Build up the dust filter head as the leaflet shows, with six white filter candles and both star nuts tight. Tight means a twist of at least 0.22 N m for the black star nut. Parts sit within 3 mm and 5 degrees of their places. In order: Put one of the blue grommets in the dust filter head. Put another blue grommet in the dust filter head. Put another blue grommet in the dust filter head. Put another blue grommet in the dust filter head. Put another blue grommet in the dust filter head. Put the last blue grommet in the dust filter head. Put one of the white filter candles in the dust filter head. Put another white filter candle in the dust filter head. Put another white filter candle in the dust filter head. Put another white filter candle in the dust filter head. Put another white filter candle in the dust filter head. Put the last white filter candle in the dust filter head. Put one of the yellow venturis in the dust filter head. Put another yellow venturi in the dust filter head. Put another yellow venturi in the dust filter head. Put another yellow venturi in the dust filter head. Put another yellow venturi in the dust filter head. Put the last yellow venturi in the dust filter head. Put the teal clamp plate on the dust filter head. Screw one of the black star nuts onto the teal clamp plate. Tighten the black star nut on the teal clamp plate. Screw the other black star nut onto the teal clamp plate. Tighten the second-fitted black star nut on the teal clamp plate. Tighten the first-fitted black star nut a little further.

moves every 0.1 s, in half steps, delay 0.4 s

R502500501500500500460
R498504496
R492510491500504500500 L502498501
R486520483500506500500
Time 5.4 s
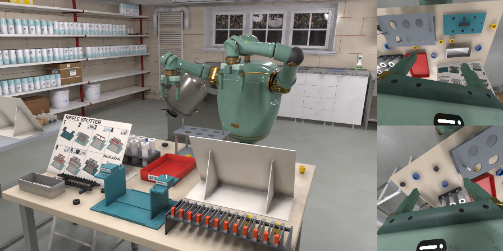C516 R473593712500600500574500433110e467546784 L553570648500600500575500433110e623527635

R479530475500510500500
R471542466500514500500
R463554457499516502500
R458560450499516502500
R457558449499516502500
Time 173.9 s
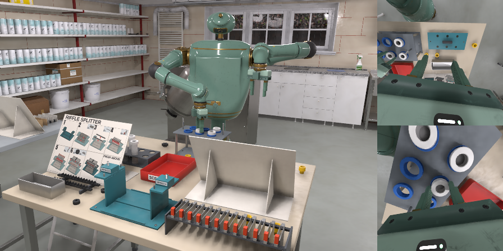C516 R515631671500600500533500405041e454552703 L589578658500600500579500439058e656521685

hold
hold
hold
hold
R502500501500500500515
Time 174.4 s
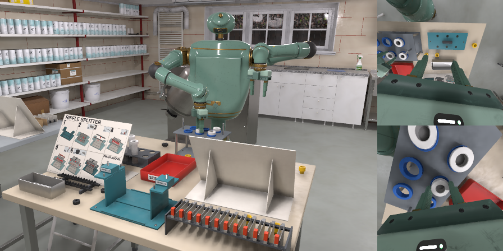C516 R515631671500600500533500405041e454552703 L589578658500600500579500439058e656521685

R502500501500500500513
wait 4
R499488502
R499474502
R500460500
R500446500
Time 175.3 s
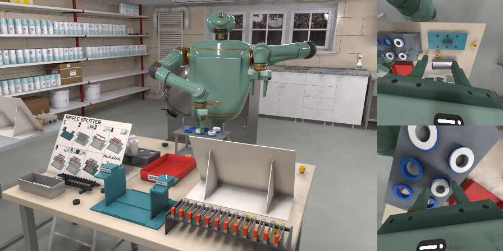C516 R516631671500600500533500405054e455552703 L589578658500600500579500439058e656521685

R491430498
R478424492
R455440486
R433460478500500500506
R421482476
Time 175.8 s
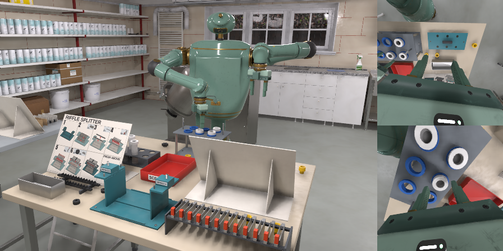C516 R515623671500600500533500405054e453547702 L589578658500600500579500439058e656521685

R417494475
R414500476
R413500477
R411500476
R411500476
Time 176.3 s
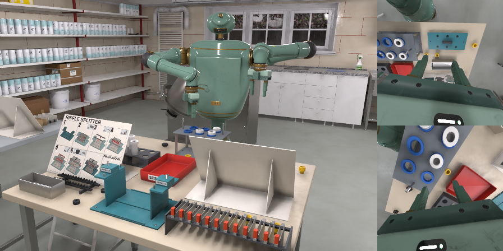C516 R501609667501600500533500405060e443537707 L589578658500600500579500439058e656521685

R413500477
R416498480
R416498480
R416498482
R414498481
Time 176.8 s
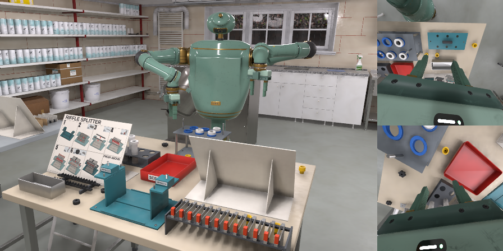C516 R477609659501600500533500405060e434536715 L589578658500600500579500439058e656521685

R413498477
R415504474
R418514477
R427536479
R440554482
